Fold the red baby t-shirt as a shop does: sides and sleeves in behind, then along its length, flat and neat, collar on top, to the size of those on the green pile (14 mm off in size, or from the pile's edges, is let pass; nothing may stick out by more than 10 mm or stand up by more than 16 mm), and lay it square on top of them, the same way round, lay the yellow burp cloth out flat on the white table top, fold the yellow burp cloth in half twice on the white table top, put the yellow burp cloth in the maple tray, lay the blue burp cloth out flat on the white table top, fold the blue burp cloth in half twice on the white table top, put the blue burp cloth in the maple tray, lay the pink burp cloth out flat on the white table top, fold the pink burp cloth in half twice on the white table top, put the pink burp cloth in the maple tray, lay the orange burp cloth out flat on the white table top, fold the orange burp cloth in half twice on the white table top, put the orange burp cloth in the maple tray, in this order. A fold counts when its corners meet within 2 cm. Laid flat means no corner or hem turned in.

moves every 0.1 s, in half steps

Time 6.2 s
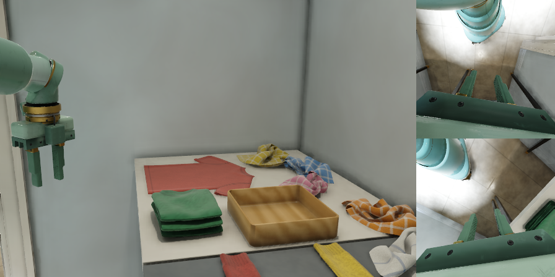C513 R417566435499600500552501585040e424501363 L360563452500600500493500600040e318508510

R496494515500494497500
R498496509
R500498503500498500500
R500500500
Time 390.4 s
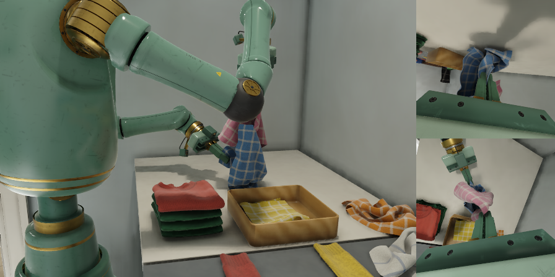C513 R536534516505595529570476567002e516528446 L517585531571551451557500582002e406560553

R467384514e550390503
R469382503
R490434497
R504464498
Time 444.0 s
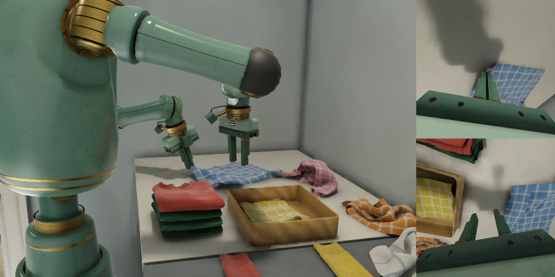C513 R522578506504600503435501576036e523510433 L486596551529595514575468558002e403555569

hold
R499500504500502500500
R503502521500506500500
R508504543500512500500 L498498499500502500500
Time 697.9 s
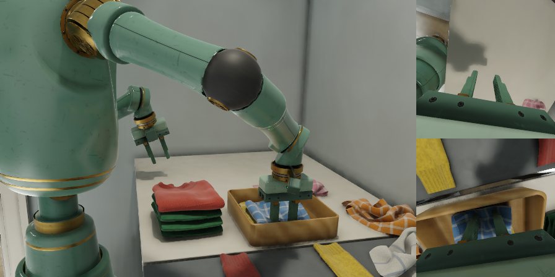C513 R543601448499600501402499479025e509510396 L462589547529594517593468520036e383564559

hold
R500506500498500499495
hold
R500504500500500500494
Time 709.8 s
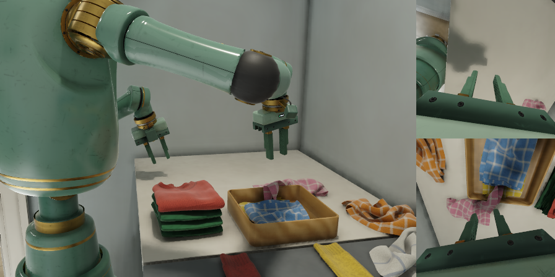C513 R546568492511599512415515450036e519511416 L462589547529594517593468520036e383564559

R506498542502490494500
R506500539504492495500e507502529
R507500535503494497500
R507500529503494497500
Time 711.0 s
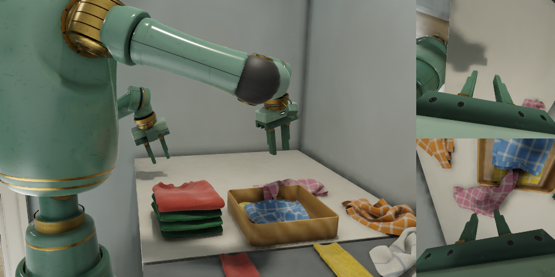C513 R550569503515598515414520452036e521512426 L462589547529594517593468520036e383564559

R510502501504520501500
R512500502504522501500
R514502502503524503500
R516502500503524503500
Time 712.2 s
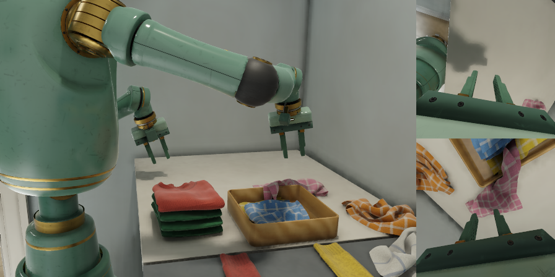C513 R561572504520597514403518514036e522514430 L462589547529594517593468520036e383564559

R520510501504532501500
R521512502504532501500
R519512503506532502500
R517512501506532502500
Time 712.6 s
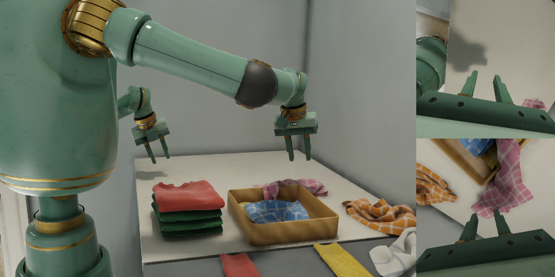C513 R565575505521597513408516536036e522515433 L462589547529594517593468520036e383564559

R520512501504534501500
R520512501504534501500
R520512501504532501500
R519512503507530501500
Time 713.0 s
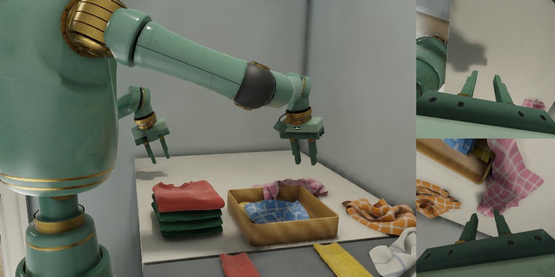C513 R570578505523597510422512561036e521516437 L462589547529594517593468520036e383564559

R519512503507530501500
R519516503509530502500
R517518504510528501500
R519520503508528499500
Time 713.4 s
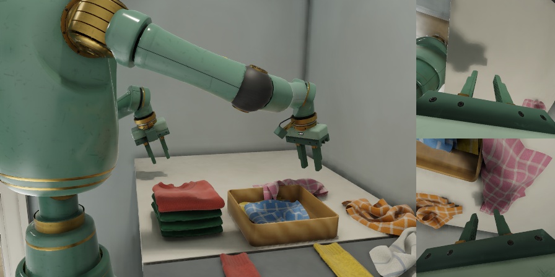C513 R574582506524596511435508576036e521518441 L462589547529594517593468520036e383564559

R516520503507528501500
R515520504507526501500
R516522503507526501500
R516524500507524501500
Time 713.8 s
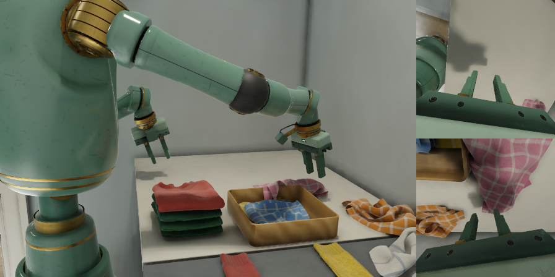C513 R578587507525596511453502588036e520520445 L462589547529594517593468520036e383564559

R514522502507524501500
R513520503507522501500
R512518502507520501500
R510516501506518500503
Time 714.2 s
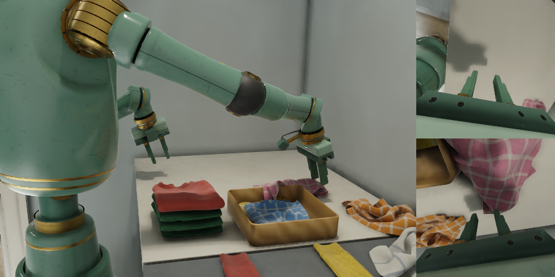C513 R581592507526596512470496595036e518522449 L462589547529594517593468520036e383564559

R509514502504516501500
R507512501504514501497
R506506500
hold
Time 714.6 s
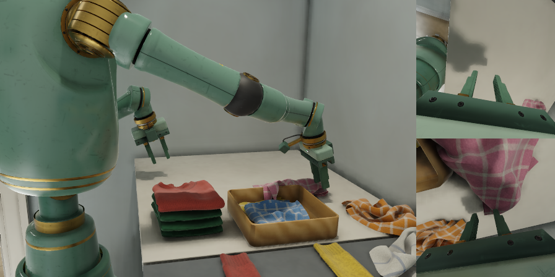C513 R583594507527596512478494597034e518523452 L462589547529594517593468520036e383564559

R500498500
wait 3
R500504500
R504510501498494499500
R509516502497490497500
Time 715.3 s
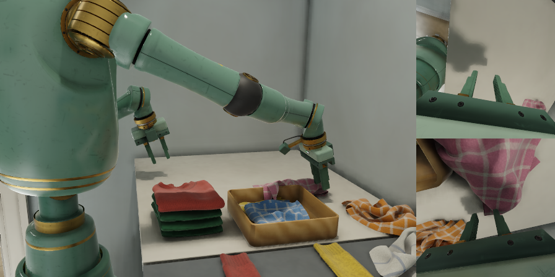C513 R583595507527596512477494597034e517523454 L462589547529594517593468520036e383564559

R510520501496488499500
R509524502496486499500
R510524503495486496500
R509522502495486496500
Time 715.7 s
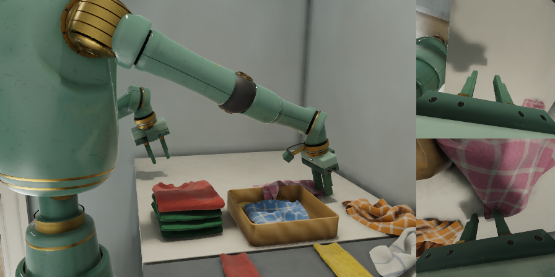C513 R586601508527596512466498594034e515523464 L462589547529594517593468520036e383564559

R506512500
R500508497498498499500
hold
hold
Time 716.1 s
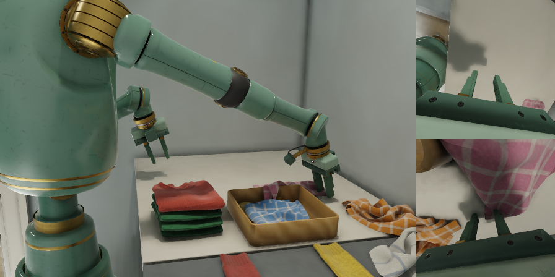C513 R586602508527595512462499593034e513521470 L462589547529594517593468520036e383564559

hold
R500488500497500500466
R497464503497498500500
R490448502
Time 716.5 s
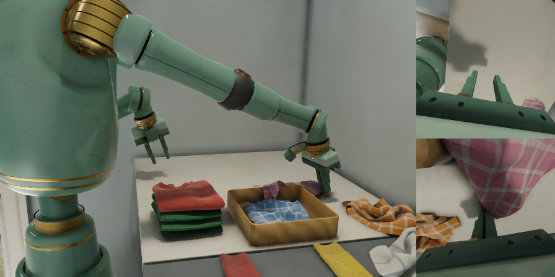C513 R586600509527596511462500592003e515522463 L462589547529594517593468520036e383564559

R482440500498496499500
R477432502498490499500
R476428503497484500500
R472424502496482499500e516474453
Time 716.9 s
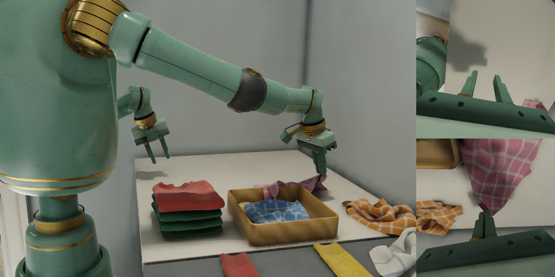C513 R582584509527595512455502589002e519520450 L462589547529594517593468520036e383564559

R465420502496478499500e516470453
R454420498496476499500
R451422496496476499500
R451426496494476500500
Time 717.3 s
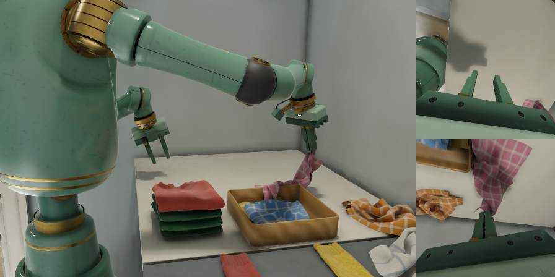C513 R573567509528595514440506580002e522514439 L462589547529594517593468520036e383564559

R453430497494476500500
R456434497494474498500
R455438494494474498500
R458442491496476499500
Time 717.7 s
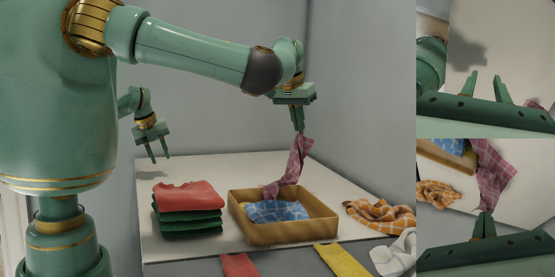C513 R564552509527595515426510567002e524508433 L462589547529594517593468520036e383564559

R461448491496478499500
R465454492496480499500
R471466494496484499500
R483480496497492500500
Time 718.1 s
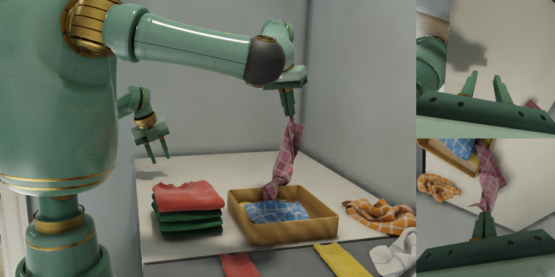C513 R557543507526595517418512556002e524504429 L462589547529594517593468520036e383564559

hold
hold
R499500502500498500500
hold
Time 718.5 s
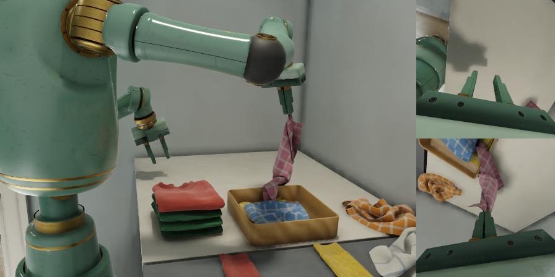C513 R556542507525595516417512554002e524504429 L462589547529594517593468520036e383564559

R498498499
hold
hold
hold
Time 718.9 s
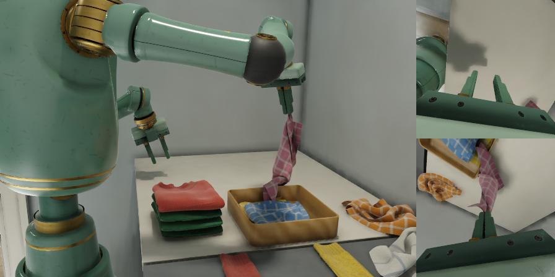C513 R556542507525595516417512554002e524503429 L462589547529594517593468520036e383564559

hold
hold
hold
R487492500500494500500
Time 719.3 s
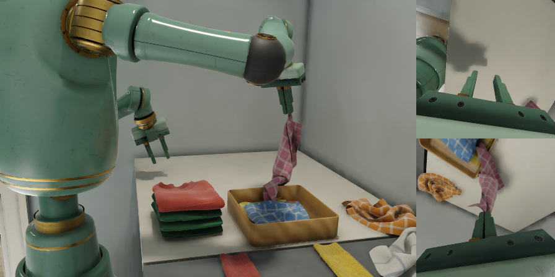C513 R556542507525595516417512554002e524503429 L462589547529594517593468520036e383564559

R476484498498490499500
R470474495498486499500
R468470494498484499500
R467466496497482500500
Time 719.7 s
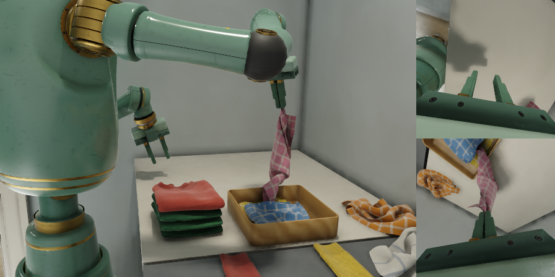C513 R550537506524595518412514545002e524501427 L462589547529594517593468520036e383564559

R467462496496480499500
R467458498497480497500
R469458503497482497500
R471460507496484499500
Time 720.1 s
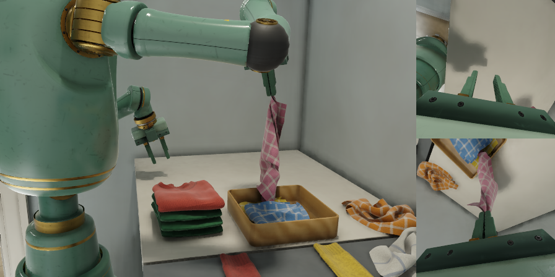C513 R543528506523595519407516532002e525496426 L462589547529594517593468520036e383564559

R474464512497488500500
R478468513498490499500
R484474510498492499500
R490486505498496499500
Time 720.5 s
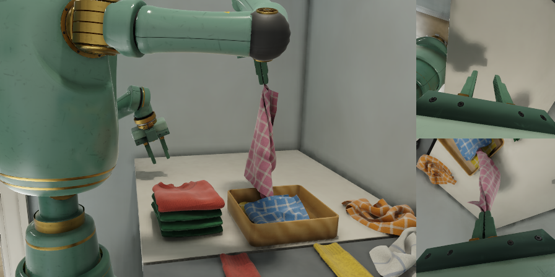C513 R538521509523595520404518524002e526492429 L462589547529594517593468520036e383564559

hold
hold
hold
hold
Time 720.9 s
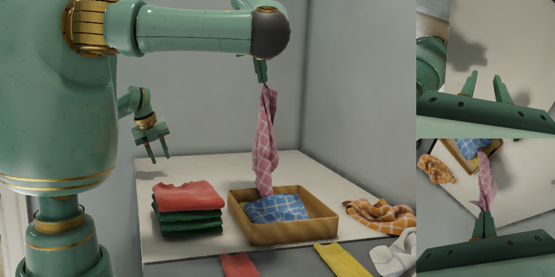C513 R538521509523595519404518523002e526492430 L462589547529594517593468520036e383564559

hold
hold
hold
hold
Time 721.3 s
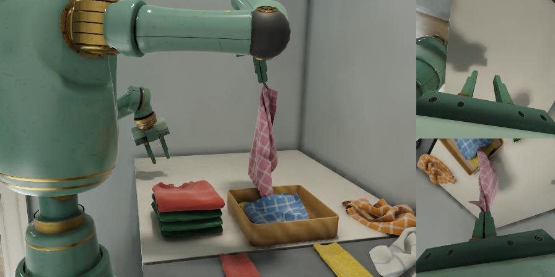C513 R538521509523595519404518523002e526492430 L462589547529594517593468520036e383564559

hold
hold
hold
hold
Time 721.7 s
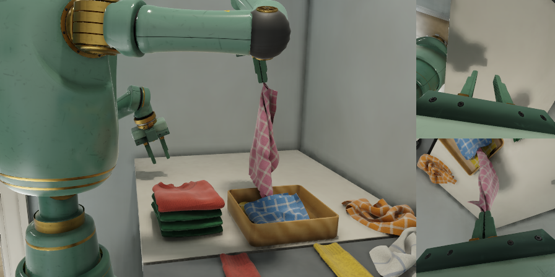C513 R538521509523595519404518523002e526492430 L462589547529594517593468520036e383564559

hold
hold
hold
hold
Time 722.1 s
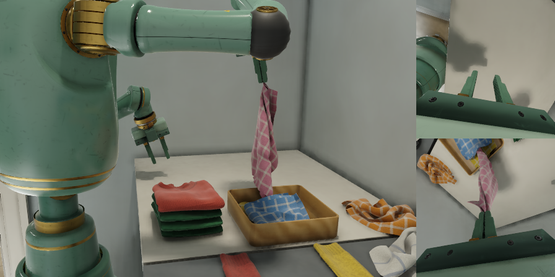C513 R538521509523595519404518523002e526492430 L462589547529594517593468520036e383564559

hold
hold
hold
hold
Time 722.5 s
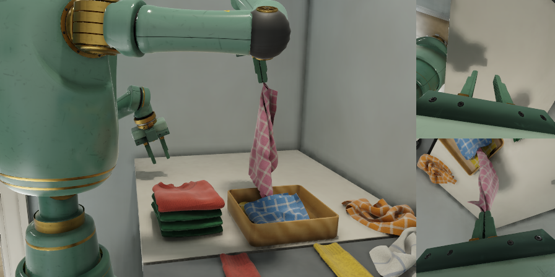C513 R538521509523595519404518523002e526492430 L462589547529594517593468520036e383564559

hold
hold
hold
hold
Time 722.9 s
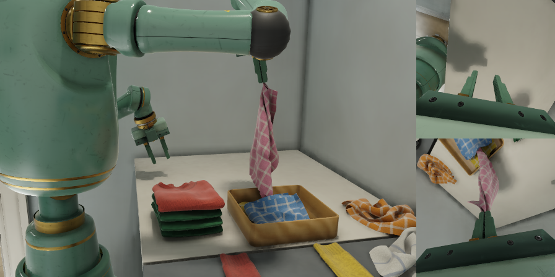C513 R538521509523595519404518523002e526492430 L462589547529594517593468520036e383564559

hold
hold
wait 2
R499496502500498500500
R496488507
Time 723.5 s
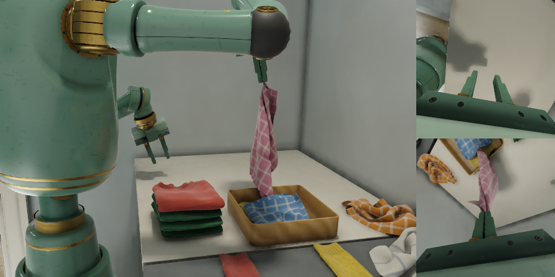C513 R538520509523595519404518523002e526492430 L462589547529594517593468520036e383564559

R494478513502496501500
R493470520502494501500
R493466523502494501500
R493468523502494501500
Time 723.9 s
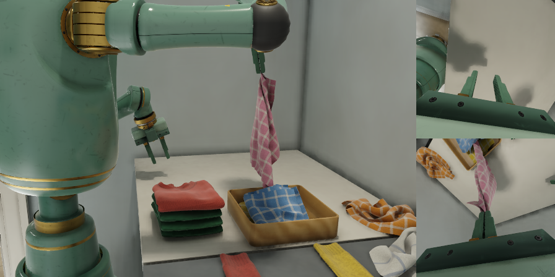C513 R536514514521596521403517519002e526488434 L462589547529594517593468520036e383564559

R493476520500494500500
R495486512
hold
hold
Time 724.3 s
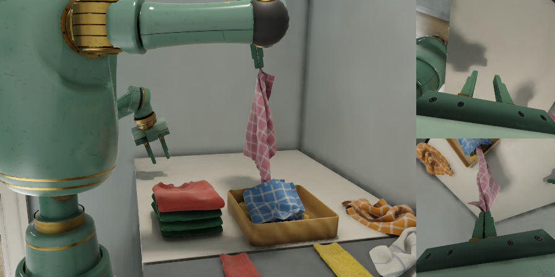C513 R536511516520596521403517517002e526486437 L462589547529594517593468520036e383564559

hold
hold
hold
hold
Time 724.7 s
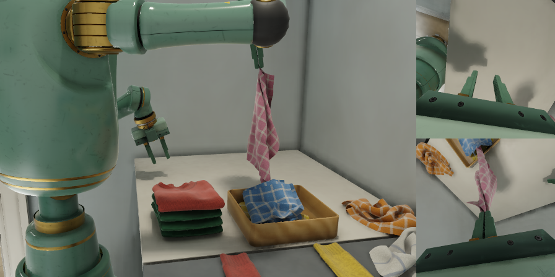C513 R536511516520595521403517517002e526486437 L462589547529594517593468520036e383564559

hold
hold
hold
hold
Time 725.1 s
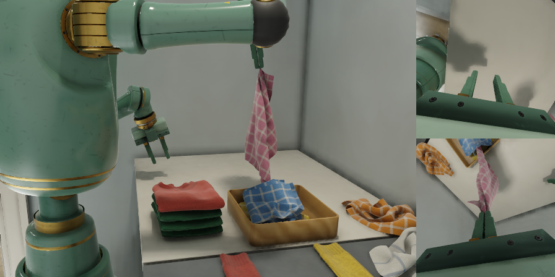C513 R536511516520596521403517517002e526486437 L462589547529594517593468520036e383564559

hold
hold
hold
hold
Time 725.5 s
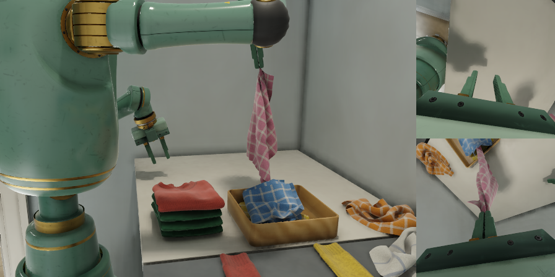C513 R536511516520595521403517517002e526486437 L462589547529594517593468520036e383564559

hold
hold
hold
hold
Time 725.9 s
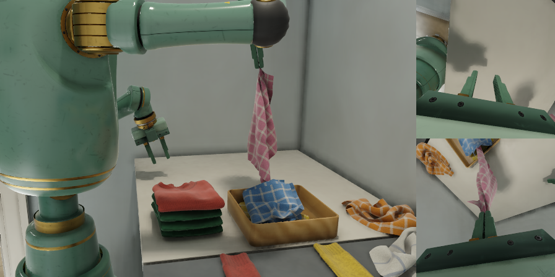C513 R536511516520595521403517517002e526486437 L462589547529594517593468520036e383564559

R497488503
R497478510500498500500
R496474515500496500500
R496474517498496499500
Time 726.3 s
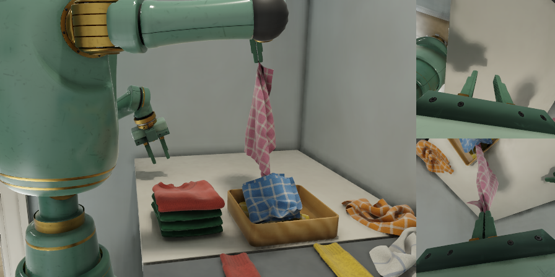C513 R535507518520596522403517515002e526483439 L462589547529594517593468520036e383564559

R496480520500496497500
R495488525501494498500
R495494530501494498500
R496496536501496498500
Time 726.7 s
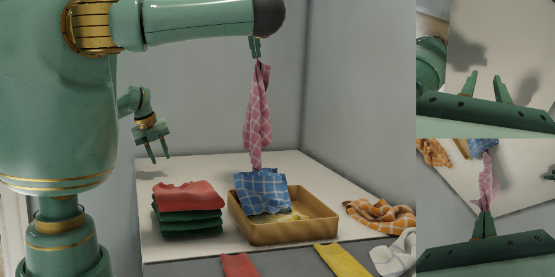C513 R534505524520595522402518512002e526481445 L462589547529594517593468520036e383564559

R495498540501496498500
R494500542501496498500e496510539
R496502541503496497500
R496502541503496497500
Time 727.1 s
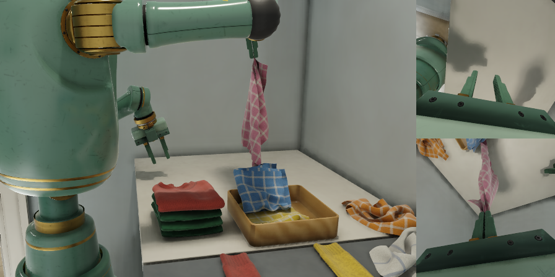C513 R534505532521595524402519510002e525483454 L462589547529594517593468520036e383564559

R498502540501496498500
R496506539503496500500
R496510536504496498500
R497514531503496497500
